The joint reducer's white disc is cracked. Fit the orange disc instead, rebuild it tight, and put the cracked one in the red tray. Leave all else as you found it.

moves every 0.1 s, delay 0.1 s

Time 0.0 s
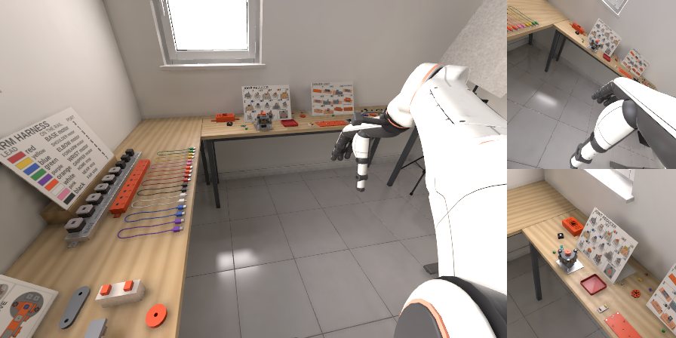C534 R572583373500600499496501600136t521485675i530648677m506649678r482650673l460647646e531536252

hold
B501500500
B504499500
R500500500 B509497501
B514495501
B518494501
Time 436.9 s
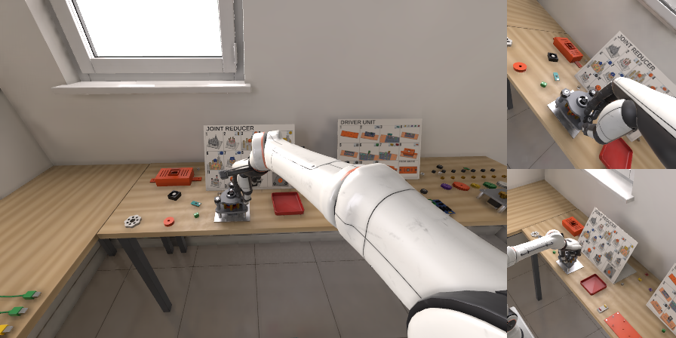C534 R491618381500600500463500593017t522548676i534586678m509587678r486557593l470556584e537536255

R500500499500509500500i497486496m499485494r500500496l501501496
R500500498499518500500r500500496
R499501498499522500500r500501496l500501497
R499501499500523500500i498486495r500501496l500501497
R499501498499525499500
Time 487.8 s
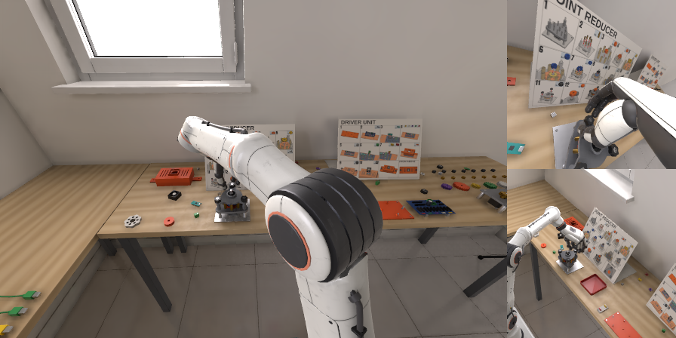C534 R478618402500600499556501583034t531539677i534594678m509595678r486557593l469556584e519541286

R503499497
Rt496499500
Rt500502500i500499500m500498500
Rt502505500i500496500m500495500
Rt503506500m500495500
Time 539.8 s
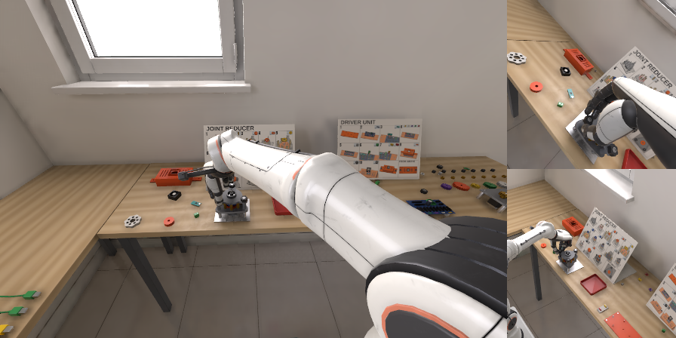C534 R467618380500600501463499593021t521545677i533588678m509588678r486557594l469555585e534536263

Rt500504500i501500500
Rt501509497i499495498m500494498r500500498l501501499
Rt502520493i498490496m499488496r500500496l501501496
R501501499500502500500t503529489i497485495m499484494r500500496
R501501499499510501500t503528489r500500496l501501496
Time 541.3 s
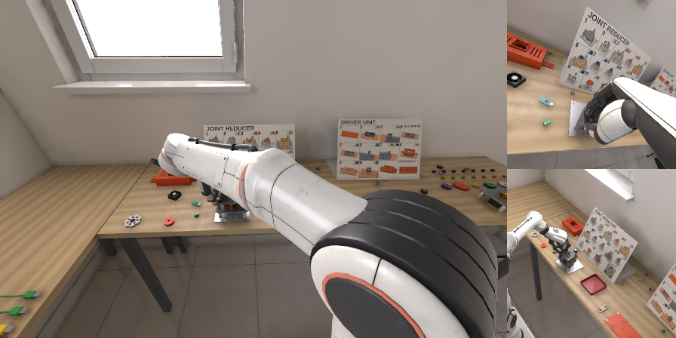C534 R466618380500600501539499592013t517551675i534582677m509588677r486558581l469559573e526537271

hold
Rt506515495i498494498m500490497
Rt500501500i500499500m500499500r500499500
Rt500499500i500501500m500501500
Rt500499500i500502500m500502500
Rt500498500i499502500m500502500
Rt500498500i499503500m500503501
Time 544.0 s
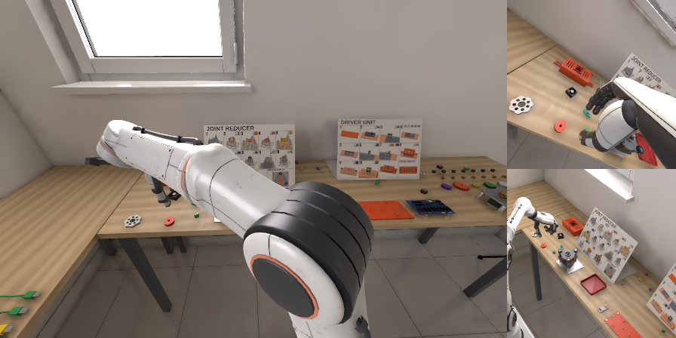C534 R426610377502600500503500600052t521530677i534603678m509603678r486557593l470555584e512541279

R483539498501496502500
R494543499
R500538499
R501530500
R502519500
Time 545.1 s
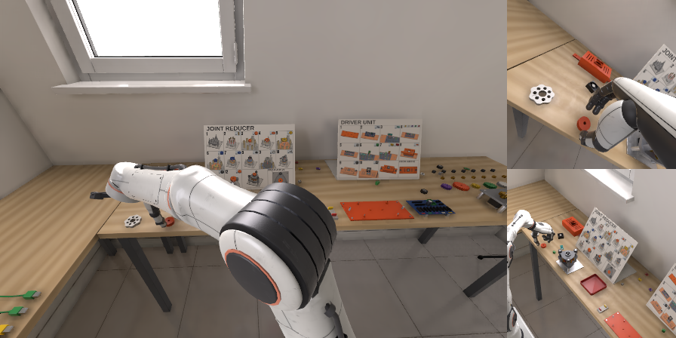C534 R419634376500600500497500600052t521530677i534603678m509603678r486557593l470555584e505544283

R501498500
hold
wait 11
R501505499
R501512498
R501513498
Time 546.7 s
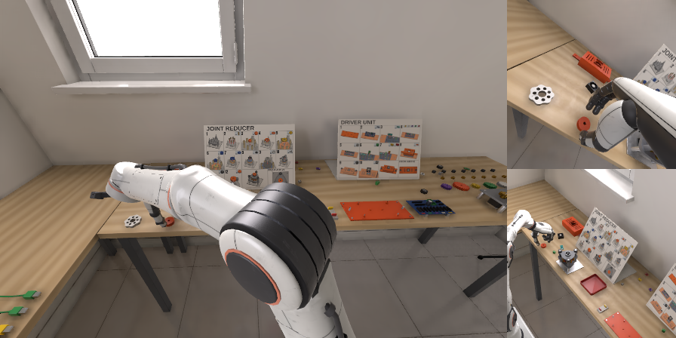C534 R419635376500600500497500600052t521530677i534603678m509603678r486557593l470555584e505544283

R501509499
R501507499
R501505499
R501502500
hold
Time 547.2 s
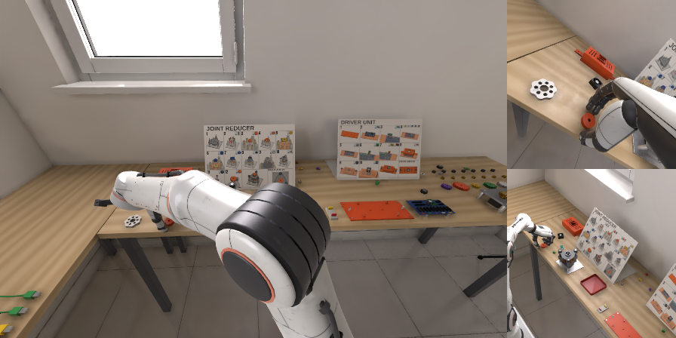C534 R419641376500600500497500600052t521530677i534603678m509603678r486557593l470555584e504545284

hold
Rt500502500i500498500m500498500
R501500499t500504500i500496500m500495500
Rt500505500
Rt500505500i500496500m500495500
Rt500506499i500496500m500495500
Rt500506499i500496500m500495500
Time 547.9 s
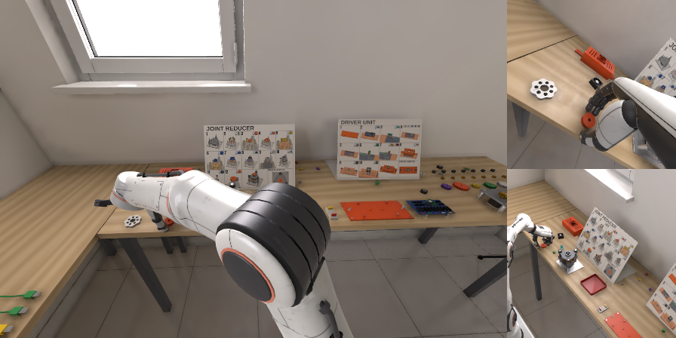C534 R419641376500600500497500600046t521531677i534599678m509598678r486557593l470555584e504545284

Rt500506499i500496500m500495500
Ri500496500m500495500
R501500501t501506500i500496500m500495500
Ri500496500m500495500
Rt501507500i500496500m500495500
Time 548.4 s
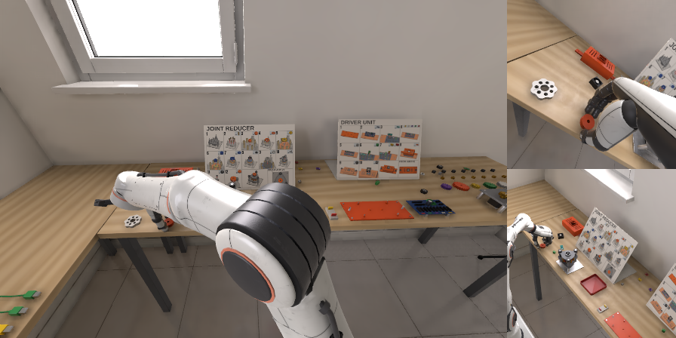C534 R419641375500600500497500600037t521533677i534592678m509590678r486557593l470555584e504545284

R501498501t501508499i500496500m500495500
R501495501t500504499i500496500m500501500
R501490500t500504499i500501500m500498499
R501486499t500509498i499498499m500495498r499501499
R501484499t501515497i499495498m500492497r500500496l501501497
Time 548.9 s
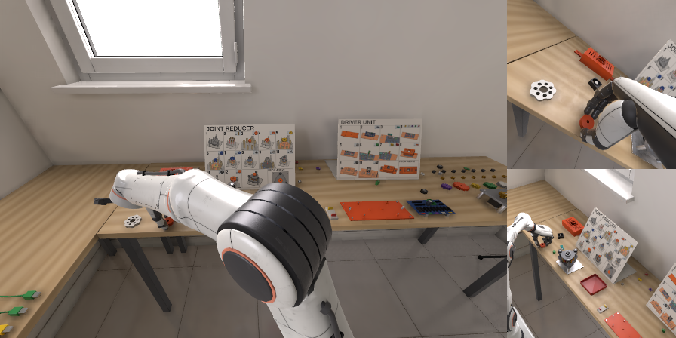C534 R419639376500600500497500600032t521535677i534589678m509588678r486557593l470555584e505545284

R501484500t501520496i499492498m500490496l501501496
R500488500t501519496r500500496
Rt501518496m499490496r500500496l501501497
R501500499i498492498r500500496l501501497
Rr500501496l500501497
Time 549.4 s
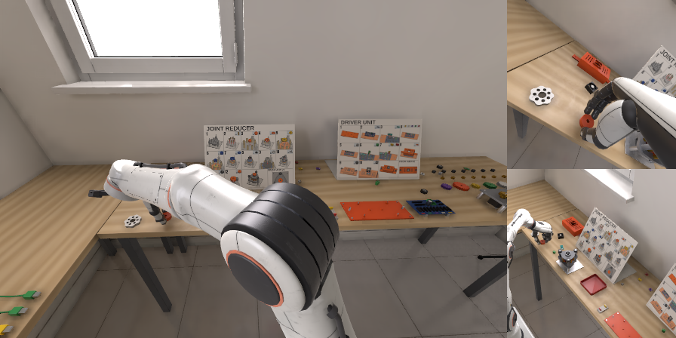C534 R419632376500600500497500600029t522537677i534589678m509587678r486557588l470557580e506544283

Rr500501496l500500497
Rr499501496l500500497
Rr499501496l500501497
hold
Rr500502498l500501498
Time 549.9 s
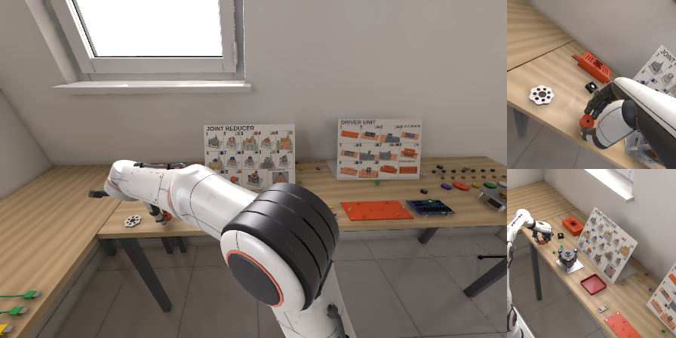C534 R419633376500600500497500600029t522537677i533589678m509587678r486558582l470558575e506544283

hold
hold
R501484499t500517496r499502499
R501468500
R501455500
R503453500
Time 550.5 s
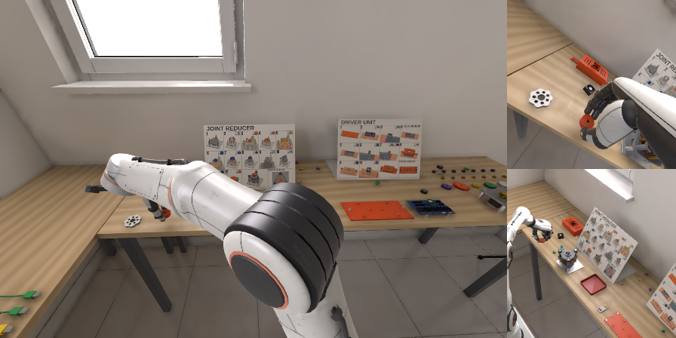C534 R419626376499600500497500600029t522537677i533589678m509587678r486561580l469559573e507543282

R513454502
R526464505
R540479508
R549492511
R552499512
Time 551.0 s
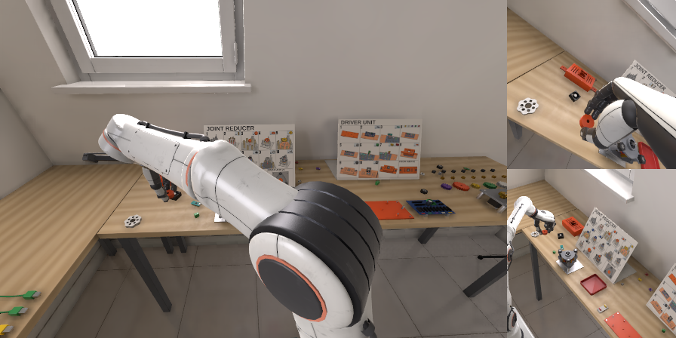C534 R430606378500600500497500600029t522537677i533589678m509587678r485561580l469559573e515540278

R552499512
R553499512
R552499511
R551499511
R551498511
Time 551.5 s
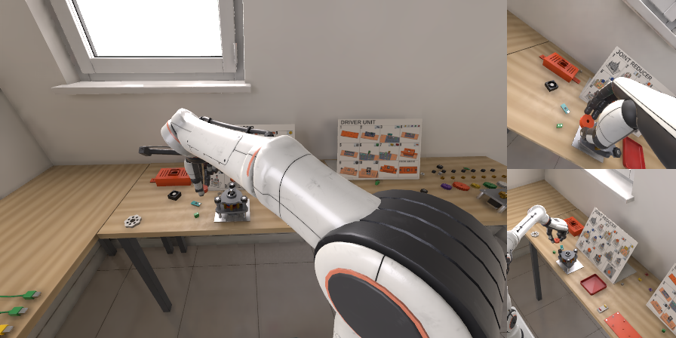C534 R458606384499600500496500600029t522537677i533589678m509587678r485561580l469559573e528536270

R543498509
R534499507
R523504505
R513507502
R506506501
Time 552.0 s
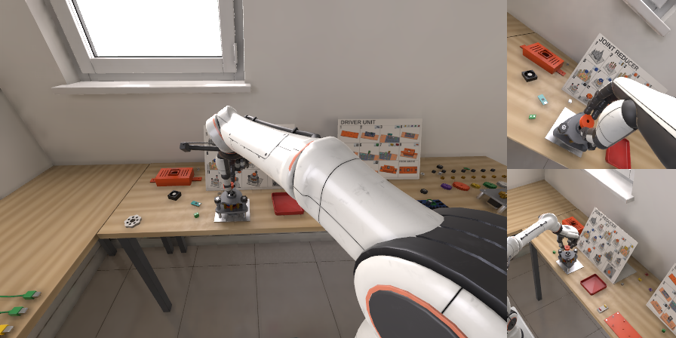C534 R478607389499600500496500600029t521537677i533589678m509587678r485561580l469559573e533536265

hold
hold
R500499499501500499500
hold
hold
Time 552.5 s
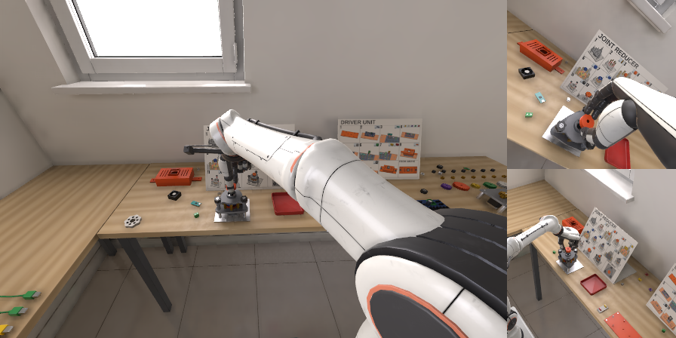C534 R480609389500600500497500600029t521537677i533589678m509587678r485561580l469559573e533536265

hold
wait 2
R501502499501500502500
R501504498502500503500
R501504498502500502500t499517496i499492497
R501501499
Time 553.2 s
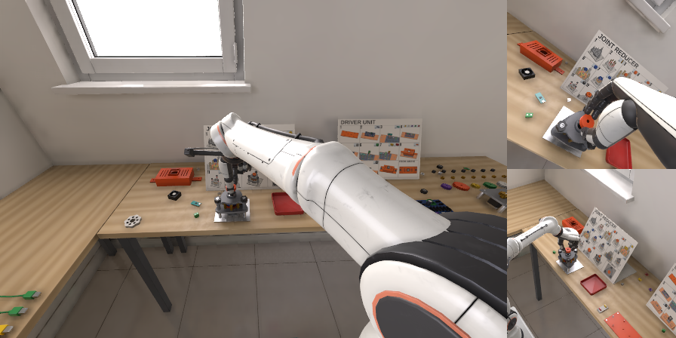C534 R480610389498600502497498600029t521537677i533589678m509587678r485561580l469559573e534536264

R501500500
R501500500
hold
R500500500
R500500499
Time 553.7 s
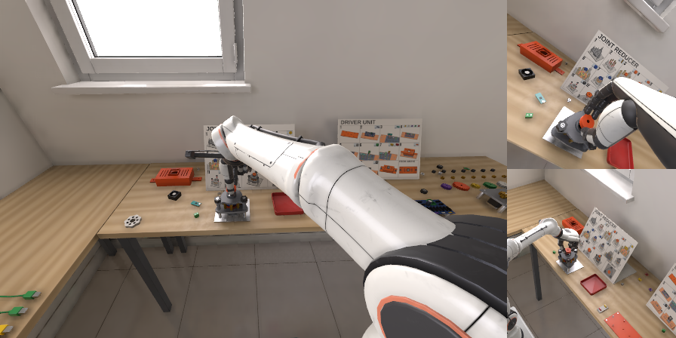C534 R480611389498600503497497600029t520537677i534588677m509587678r485561580l469559573e534536263

hold
R501500499
R502501499
hold
R501500500
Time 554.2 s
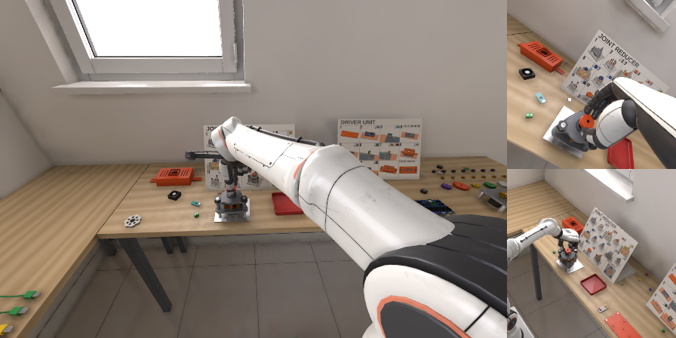C534 R480611389498600503497497600029t520537677i534588677m509587678r485561580l469559573e534536263

hold
hold
hold
R501503499
R501506499
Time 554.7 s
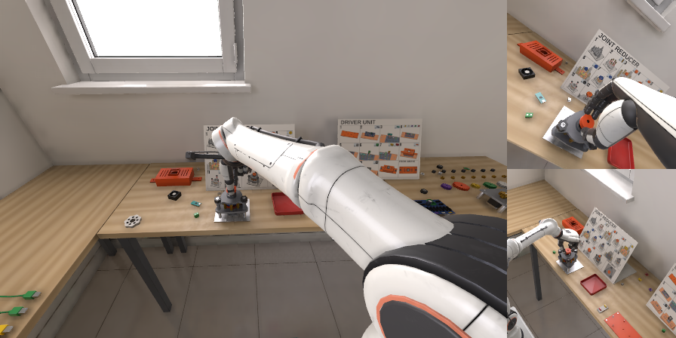C534 R480612389498600503497497600029t520537677i534588677m509587678r485561580l469559573e534536263

R500506499
R500504500
R501502500
R501501499
hold
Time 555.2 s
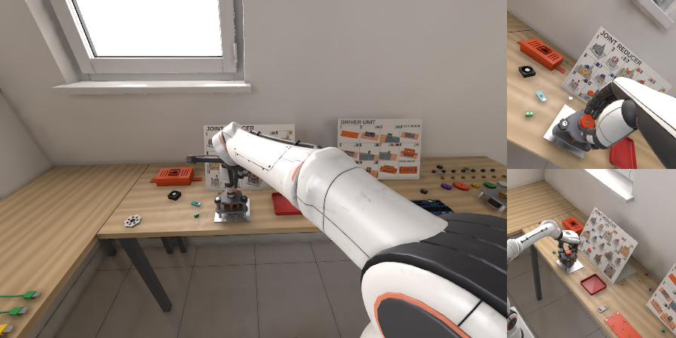C534 R480614389498600503497497600029t520537677i534588677m509587678r485561580l469559573e534536264

Rt501517496
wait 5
Rt501509498i499496499m500495498
Rt499500500i500499500m500499500
Rt500499500i500501500m500501500
Rt500499500i500502500m500502500
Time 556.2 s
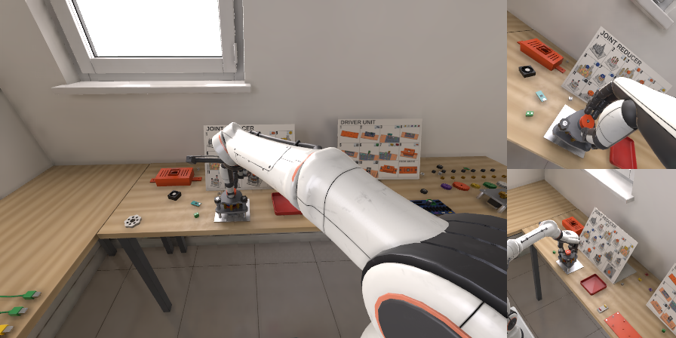C534 R480614389498600503497497600030t521536677i534589678m509587678r485561580l469559573e534536264

Rt500499500i500503500m500503500
Rt500498500i500503500m500503500
Rt500493500i500509500m500512500r500499502l500499502
Ri500510500m500512499r500497509l501497508
Rt501497500r500499507l500499506
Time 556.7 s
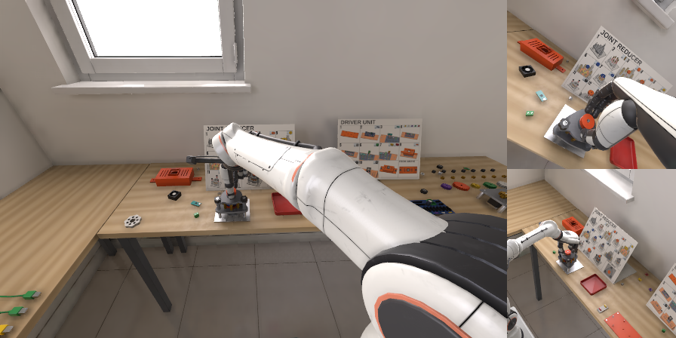C534 R480615389498600503497497600039t520533677i534594678m509593678r485561580l469559573e534536264

Rt501501500m500503500r500499504l501499503
Rr500500503l501500502
Rl501500502
R501496500r500500503l500500502
R501492500r500500503l500500502
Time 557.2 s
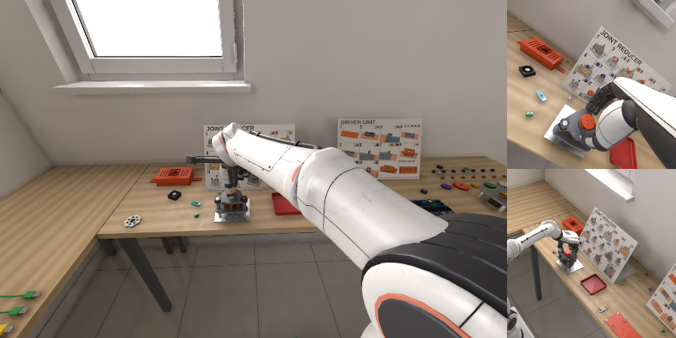C534 R480615389498600503497497600050t521530677i534602678m509602678r486558589l469557580e534536264

R501487499r500500503l500500502
R501483499l501500502
R501481499r500499502
R501481500l501499501
R501486500
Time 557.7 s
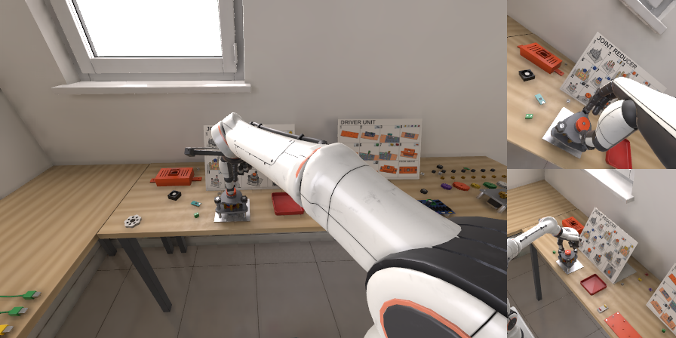C534 R480607389498600503497497600050t521531677i534602678m509602678r486558593l469556583e534536263

Rl500499501
hold
hold
R501499499l501500500
Rt500499500i500503501m500499499
Rt500489502i498514503m499487492
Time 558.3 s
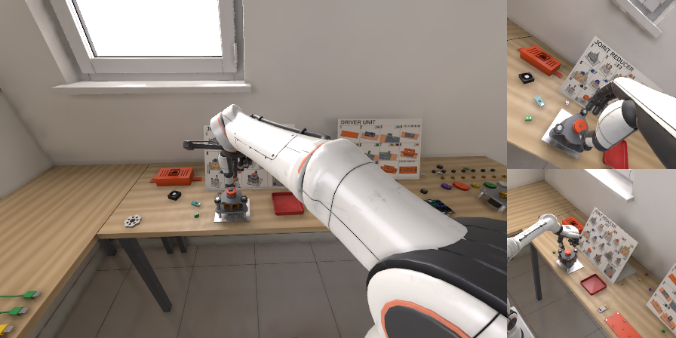C534 R480604389498600503497497600050t521531677i534602678m509602678r486557594l470555584e534536263

Rt500473502i495530503m498465467
Rt500465500i490537499m499465447
Rt500466496i490530495m498479447
Rt500478496i491519495m500492467
Rm501498482
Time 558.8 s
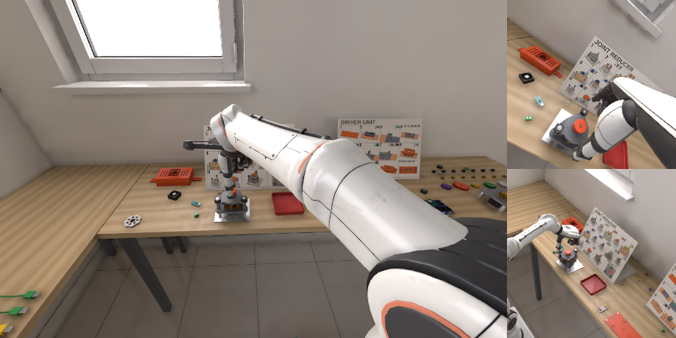C534 R480604389498600503497497600091t521491677i524643678m507564618r486557594l470555584e534536263

Ri498505498m501499492
Rm501499494
Ri499502499
R493500499500499500500t500506502i500495501
R480500497500497500500t500511502i500490501
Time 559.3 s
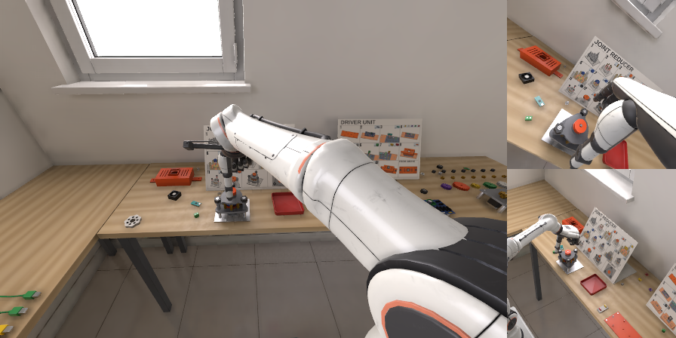C534 R479604389498600503496497600098t521484675i521645677m509562606r486557594l470555584e534536263

R466500495500496499500t500511501i500490500
R457500493500495499500t500511500i500493499
R452501493500494500500t500510500i500493499
R451500493500494501500t500511500i500490500
R449500492499494501500t500511500i500489500
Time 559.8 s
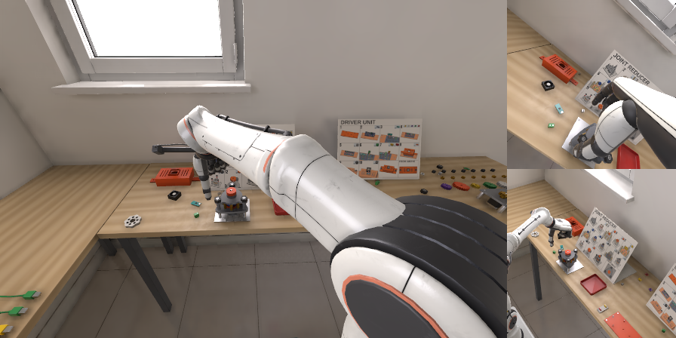C534 R457604386499600502487497599072t521502677i521629678m509561605r486557594l470555584e530536269

R451501492499494500500t500510500i500489500
R451501493500494501500t500510500i500489498
R449501493500494501500t500510500i500489491
R449500493500494501500t500509496
R451500493500494501500t500509491i500496491
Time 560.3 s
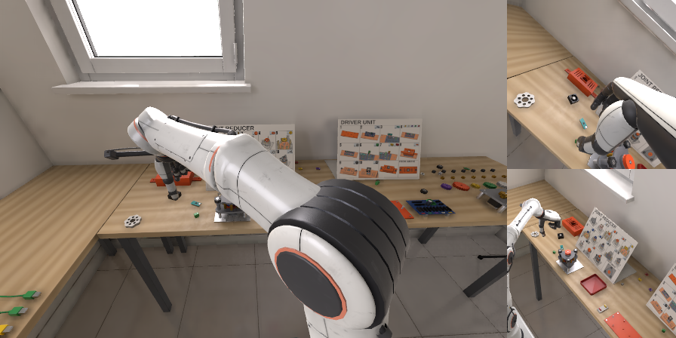C534 R429605383500600501477499597046t521518677i522609673m509561605r486557594l470555584e518539278

R450500493500493501500t501508493i500497499
R450501493500493501500t501513502i502486497m500500497r500500497l500501498
R449501492500494501500t500495506i500500498m500501500r500500501l500500501
R450500492500494501500t500496499m500500501r500500501l500500501
R453504493500494501500t500500491i499505500r500500501
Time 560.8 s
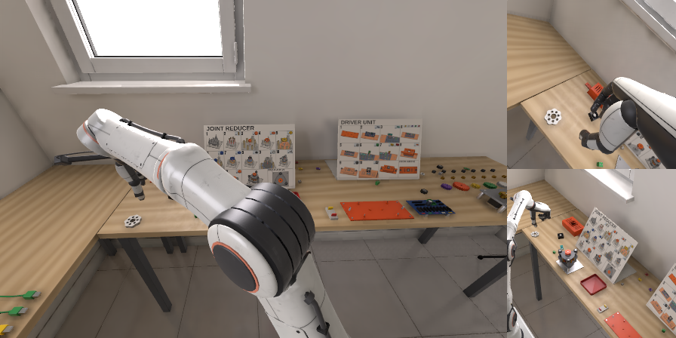C534 R401606379501600501465500594034t522527675i522601666m509562604r486557593l470556584e501547287

R458513494500495501500t500517491i501488497m500500497r500500497l501500497
R469526496500496501500t499499496i500501500m500501500r500499500l501500500
R486539498500498502500t499499500i500500499m501500500r500499500l501500500
R498544499t500503499i500496499m500500497r500501497l500501498
R502541500t500497497i500503500m500500501r500501501l500500501
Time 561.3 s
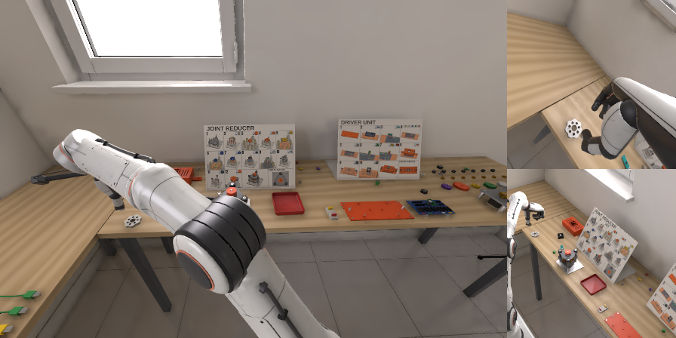C534 R384620377501600500458501591031t521530667i522602665m509562605r486556593l470555584e488557292

R502533500
R502527500t500493499i499508501m500500503
R502516500
R502507500
hold
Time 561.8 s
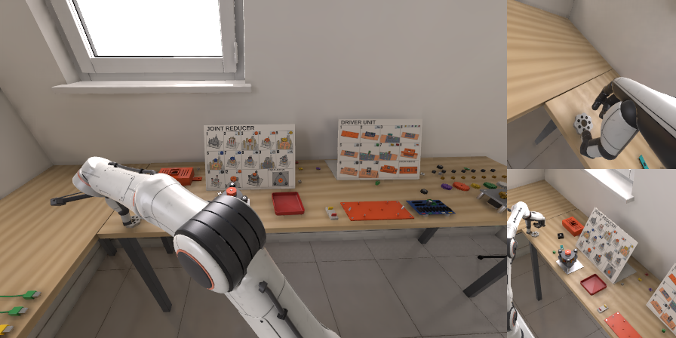C534 R384635377500600500458500591036t522527664i522606665m509562605r486557594l470555585e488557292

hold
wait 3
R501500499500493500500
R501502499500486500500
R501503500500483500500
R501503501500483500500
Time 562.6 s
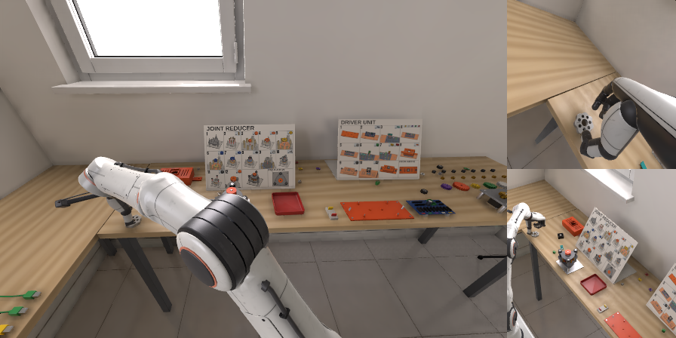C534 R384636377500600500449500586036t522527664i521606665m509562605r486557594l470555585e489556293

R501503501500483501500
R501503501500484501500
R501505501500490501500
R501509500
R501510499
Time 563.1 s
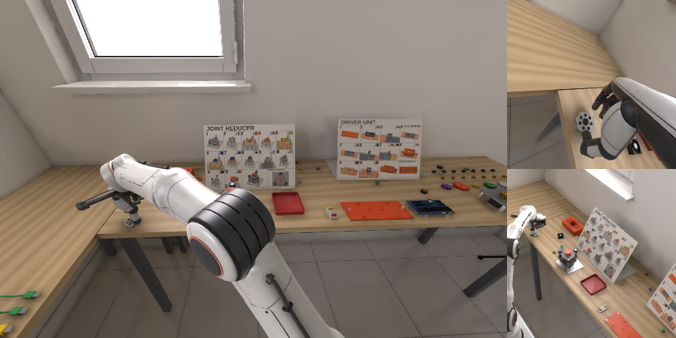C534 R384639378501600500427500568036t522527664i521606665m509562605r486557594l470555585e491556296

R501508499
R501507500
R501505500
R501502500
R501501499
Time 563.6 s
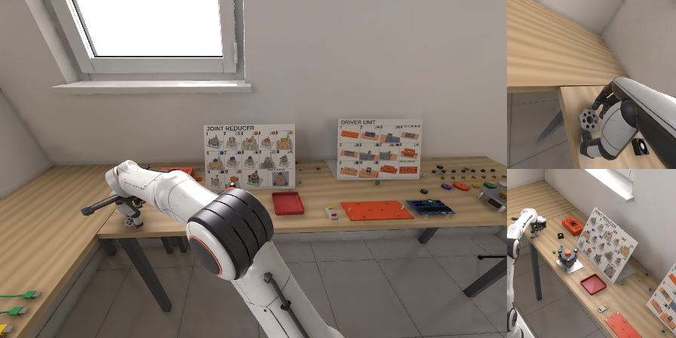C534 R384644378500600500427500568036t522527664i521606665m509562605r486557594l470555585e491557296

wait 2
R501504500t501502495i501497495
R501506500t502505491i502495491
Rt502506492
Rt500502500i500500501
R501496499t499502503i500496502m500500498r500500498l500500498
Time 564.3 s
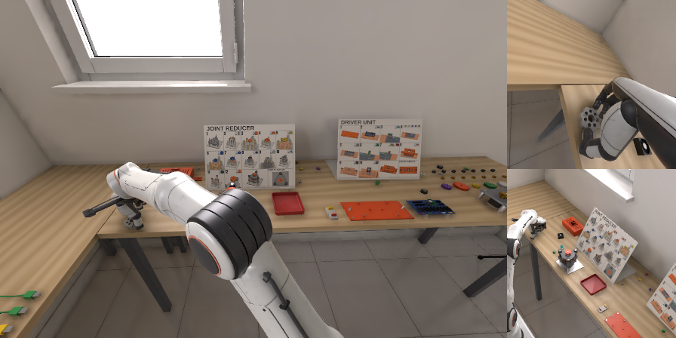C534 R384646378500600500427500568031t524531656i523604657m509562605r486557594l470555585e490557297

R501494499t499506503i501491501m500499495r500500496l501500496
R501492499t500510500i501488498r500500496
R501489499t501511498i501490498m500500495r500500496l501501496
R501486499t501511496i501491496m500500495r500500496l501501496
R501484499r500500496
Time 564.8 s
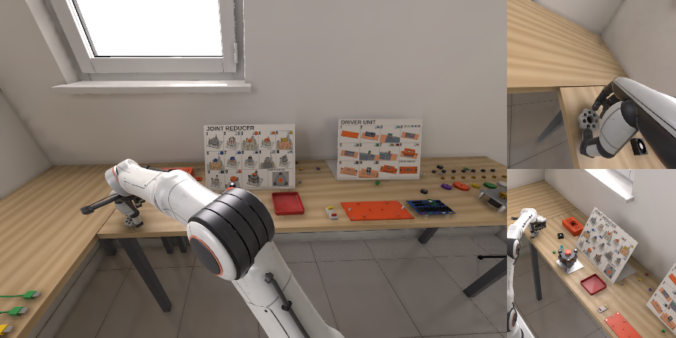C534 R384642378500600500427500568029t522531660i523601661m509562599r486557589l470556580e491557296

R500483499t501510496m500500496r500501496l500501497
R500485500m500500496r500501496l500501497
R501492499
Rm500501496r499501496l500501497
hold
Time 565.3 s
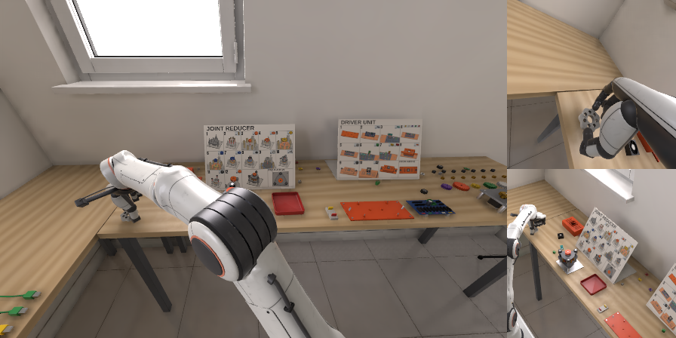C534 R384636378500600500427500568029t522531659i523602660m509562593r486558583l470558575e492556295

hold
Rm500502498r500502498l500501498
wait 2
R501485500
R501469500
R501456499
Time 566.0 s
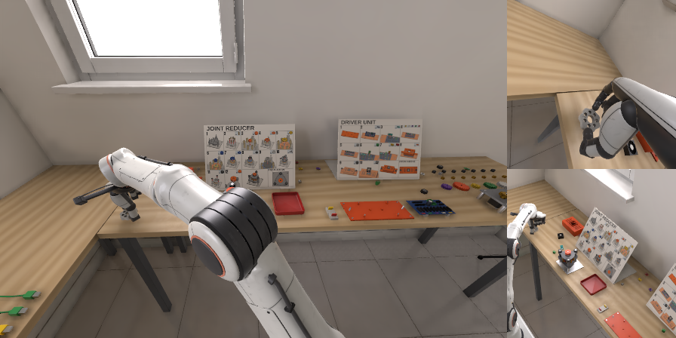C534 R384632378500600500427500568030t522531659i523601660m509564589r486560580l469559572e492556295

R503453499
R512455501
R525462503
R538479505
R547492506
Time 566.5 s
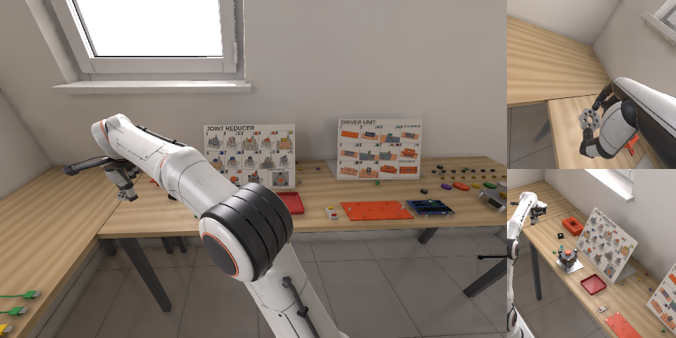C534 R391610379500600501427499568030t522531659i523601660m509564589r486560580l469559572e497552293

R552499508
R553499508
R551499507500501499500
R552499507
R552498507
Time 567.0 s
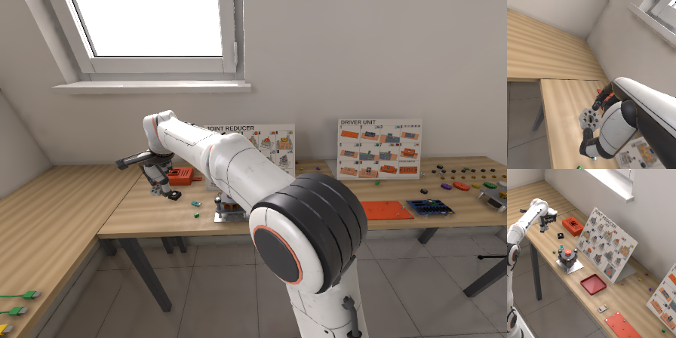C534 R419610383499600501427499569030t522531659i523601660m509564589r486560580l469559572e513542286

R552499507499501499500
R552499507
R551499508
R551499508
R553499508500501499500
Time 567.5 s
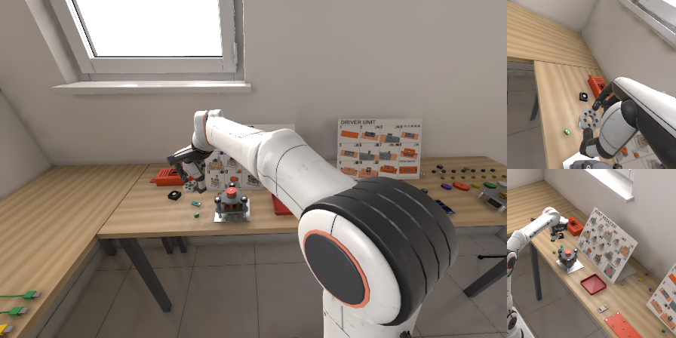C534 R447610386499600500428499569030t522531659i523601660m509564589r486560580l469559572e525538278

R553499507
R552499507
R551499507
R552499507t501509497i501492497r499501499
R552499508499501499500
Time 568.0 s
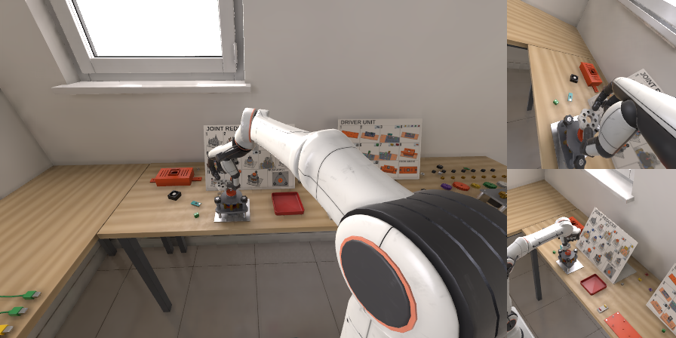C534 R475610390499600501428499570028t522533658i523600659m509564589r486560580l469559572e532536272

R552499508
R551500507
R552500507500501498500
R552500507
R552500508
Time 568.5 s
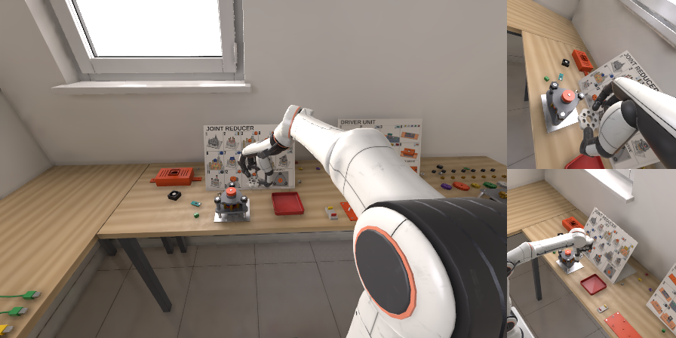C534 R504609394499600501429499571028t522533658i523600659m509564589r485561579l469559572e535536271

R552500508
R552501508499501499500
R550505507
R546512507
R530525504
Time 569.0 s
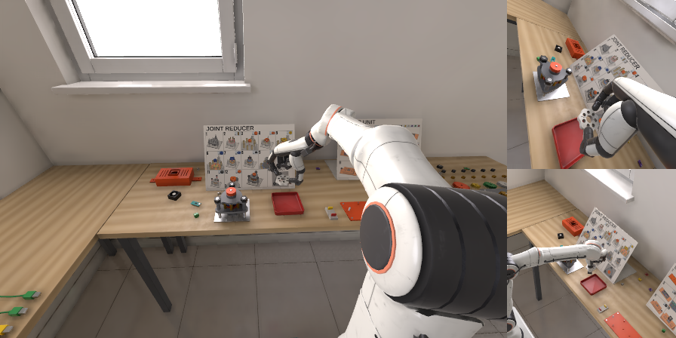C534 R531611398499600500430499571028t522533658i523600659m509564589r485561579l469559572e539537277

R512537501
R502536500
R500527500
R500515499
hold
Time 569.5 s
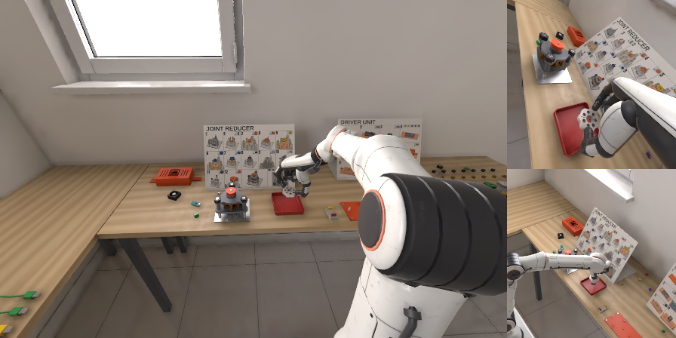C534 R537627399499600499430500571028t522533658i523600659m509564589r485561579l469559572e541538282

hold
hold
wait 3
R499499499
hold
hold
